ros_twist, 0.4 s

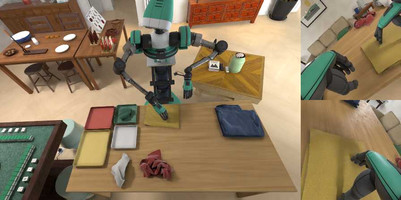R 524 -18 21, 0 0 -100, 62 78 1, 96, tips 15 -11 123, 21 104 125, 4 104 125, -13 105 122, -27 100 105. L 412 186 114, 24 -3 -97, -96 10 -24, 22, tips 15 -29 125, 21 -66 126, 4 -66 125, -13 -66 122, -28 -68 109. Base. Camera 1206 -13 1108, -61 -8 -79, -1 100 -9

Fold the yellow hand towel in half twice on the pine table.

right_twist: {linear: {x: 0.042, y: 0.011, z: 0.001}, angular: {x: 0.01, y: 0.01, z: -0.41}}
right_gripper: {position: 0.096}
right_thumb: {thumb_x: 0.000, thumb_y: 0.003, thumb_z: 0.000}
right_index: {index_x: 0.000, index_y: 0.000, index_z: 0.000}
right_middle: {middle_x: 0.000, middle_y: 0.000, middle_z: 0.000}
right_ring: {ring_x: 0.000, ring_y: 0.000, ring_z: 0.000}
right_little: {little_x: 0.000, little_y: 0.000, little_z: 0.000}
left_twist: {linear: {x: 0.000, y: 0.000, z: 0.000}, angular: {x: 0.00, y: 0.00, z: 0.00}}
left_gripper: {position: 0.022}
left_thumb: {thumb_x: 0.000, thumb_y: 0.000, thumb_z: 0.000}
left_index: {index_x: 0.000, index_y: 0.000, index_z: 0.000}
left_middle: {middle_x: 0.000, middle_y: 0.000, middle_z: 0.000}
left_ring: {ring_x: 0.000, ring_y: 0.000, ring_z: 0.000}
left_little: {little_x: 0.000, little_y: 0.000, little_z: 0.000}
cmd_vel: {linear: {x: 0.000, y: 0.000}, angular: {z: 0.000}}
